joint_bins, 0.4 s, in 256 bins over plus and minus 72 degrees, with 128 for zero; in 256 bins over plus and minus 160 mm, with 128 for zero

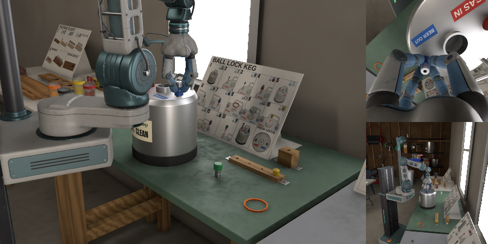R joints 32 -67 -12 130 0 63 8, 405 56 246, 0 0 -100, 89 46 0, 17, tips 0 -21 156, 16 0 157, 0 15 157, -20 0 157. Torso joints 592. Base. Camera -63 -1020 554, 39 86 -34, 91 -41 1

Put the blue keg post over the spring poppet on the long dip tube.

119 140 123 132 129 128 210 3 128 128 128 128 127 128 128 128 128 129 127 127 128 128 128 128
